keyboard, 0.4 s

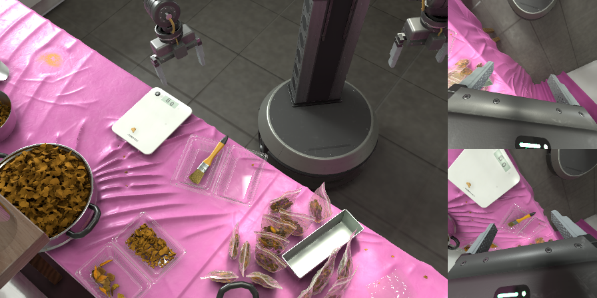R -130 1001 866, 16 98 -12, 85 -8 52, 110. L 459 885 795, 0 100 0, 99 0 12, 110. Camera 1255, -1 85 52, 100 2 0

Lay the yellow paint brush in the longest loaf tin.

R> d31 f51 s6 k3 q19 l2
